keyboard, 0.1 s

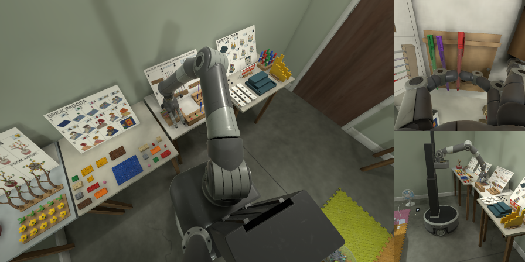R -183 906 672, -4 100 6, 57 8 -82, 1, tips 0 -14 157, 30 111 168, 0 10 160, -30 107 170. Base. Head -25 60. Camera 1707, 0 87 50, 100 0 0

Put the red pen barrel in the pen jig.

> r4 x1
